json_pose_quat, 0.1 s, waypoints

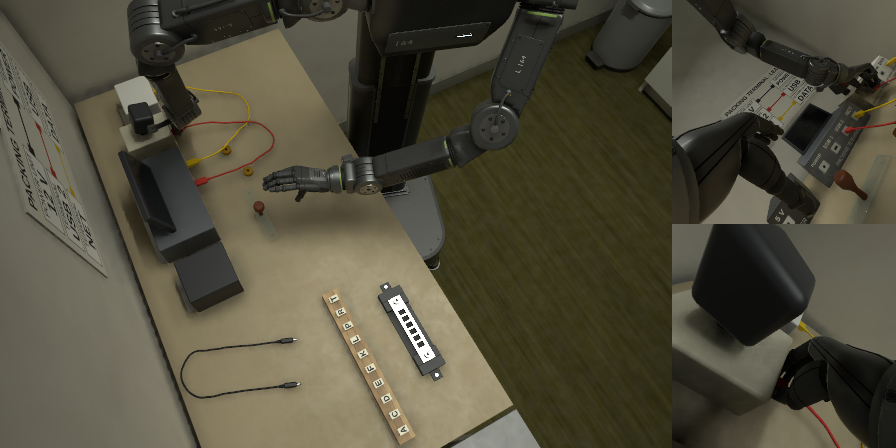R -68 -597 47, 5 -11 -99, -97 -26 -2, 11, tips 12 28 104, 20 51 105, 5 52 104, -9 36 47, -18 35 43. L 218 -334 144, 5 -74 -67, 20 67 -72, 81, tips 13 10 103, 18 -89 104, 3 -90 105, -11 -90 102, -24 -88 86. Base. Camera 806 -312 1198, -41 7 -91, 16 99 1
{"right": {"position": [-0.068, -0.597, 0.047], "rotation": [0.026, 0.792, -0.608, 0.053], "gripper": 0.011, "thumb": [0.012, 0.028, 0.104], "index": [0.020, 0.051, 0.105], "middle": [0.005, 0.052, 0.104], "ring": [-0.009, 0.036, 0.047], "little": [-0.018, 0.035, 0.043]}, "left": {"position": [0.218, -0.334, 0.144], "rotation": [0.064, 0.082, 0.910, -0.401], "gripper": 0.081, "thumb": [0.013, 0.010, 0.103], "index": [0.018, -0.089, 0.104], "middle": [0.003, -0.090, 0.105], "ring": [-0.011, -0.090, 0.102], "little": [-0.024, -0.088, 0.086]}, "base": [0.000, 0.000, 0.000]}

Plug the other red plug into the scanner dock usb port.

{"right": {"position": [-0.069, -0.594, 0.046], "rotation": [0.027, 0.795, -0.603, 0.055], "gripper": 0.000, "thumb": [0.018, 0.050, 0.095], "index": [0.018, 0.039, 0.101], "middle": [0.005, 0.042, 0.100]}, "left": {"middle": [0.003, -0.089, 0.105]}}
